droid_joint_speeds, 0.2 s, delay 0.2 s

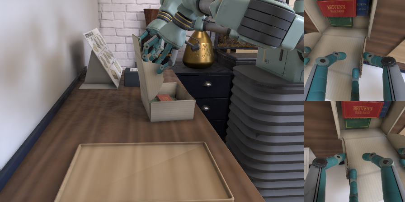R joints 100 33 -79 101 -126 95 154, 585 -86 199, 44 28 -86, 30 85 43, 48, tips 0 -33 147, 27 16 147, -28 13 147. L joints 104 32 -83 107 -131 99 172, 567 84 199, 49 -18 -85, -47 77 -43, 47, tips 0 32 147, 27 -16 147, -29 -13 146. Torso joints 304. Base. Camera 641 926 370, -7 -94 -34, -100 7 1

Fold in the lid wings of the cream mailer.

[-0.02, -0.05, 0.00, -0.05, 0.11, -0.13, -0.44, 0.66, 0.000, 0.005, -0.003, 0.000, 0.000, 0.000, 0.004, 0.005, -0.001, -0.04, -0.04, 0.01, -0.03, 0.06, -0.18, -0.35, 0.67, 0.000, -0.005, 0.001, 0.000, 0.000, 0.000, 0.000, 0.000, 0.000, 0.000, 0.000, 0.000, 0.00]
